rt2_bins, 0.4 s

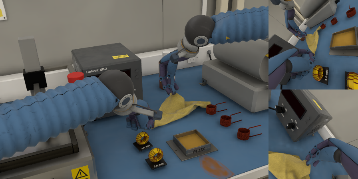R 873 -89 70, 0 -1 -100, 96 27 0, 0, tips 14 34 144, 24 43 143, 6 45 143, -11 42 138. L 737 80 9, 4 -3 -100, -78 63 -5, 0, tips 35 -90 107, 29 -118 142, 6 -31 68, -9 -29 62. Camera 144 291 463, 86 -29 -43, -35 -94 -5

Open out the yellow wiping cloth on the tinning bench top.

0 125 128 130 128 128 130 254 128 128 128 128 128 128 128 128 128 128 128 128 128 128 128 128 128 128 255 128 128 128 128 128 128 128 128 128 128 128 128
